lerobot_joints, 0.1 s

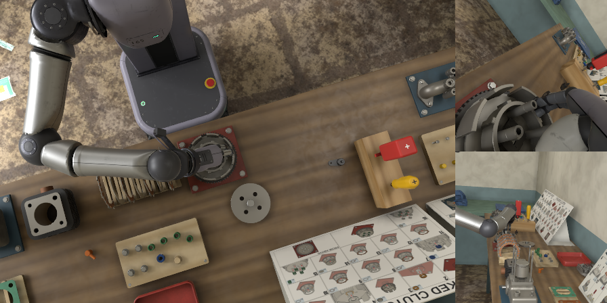R joints 74 34 106 105 -88 -65 -23, 435 62 83, 2 0 -100, 1 100 0, 70, tips 13 -1 105, 20 82 106, 5 82 106, -8 36 47. Torso joints 699. Base. Camera 547 72 1122, -11 3 -99, 30 95 0
{"j1.pos": 74.4, "j2.pos": 34.0, "j3.pos": 106.1, "j4.pos": 105.4, "j5.pos": -88.0, "j6.pos": -65.2, "j7.pos": -22.9, "grip.pos": 87, "thumb_x.pos": 13.0, "thumb_y.pos": -0.8, "thumb_z.pos": 104.8, "index_x.pos": 20.0, "index_y.pos": 82.1, "index_z.pos": 105.6, "middle_x.pos": 5.3, "middle_y.pos": 82.4, "middle_z.pos": 105.6, "ring_x.pos": -8.3, "ring_y.pos": 35.6, "ring_z.pos": 47.2, "t1.pos": 698.8, "forward.pos": 0.0, "left.pos": 0.0, "turn_left.pos": 0.0}

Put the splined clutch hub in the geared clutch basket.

{"j1.pos": 74.4, "j2.pos": 33.9, "j3.pos": 106.1, "j4.pos": 105.1, "j5.pos": -88.0, "j6.pos": -65.1, "j7.pos": -23.1, "grip.pos": 69, "thumb_x.pos": 13.5, "thumb_y.pos": 8.2, "thumb_z.pos": 104.8, "index_x.pos": 19.5, "index_y.pos": 77.6, "index_z.pos": 106.6, "middle_x.pos": 5.3, "middle_y.pos": 77.8, "middle_z.pos": 105.6, "ring_x.pos": -8.3, "ring_y.pos": 35.6, "ring_z.pos": 47.2, "t1.pos": 698.9, "forward.pos": 0.0, "left.pos": 0.0, "turn_left.pos": 0.0}
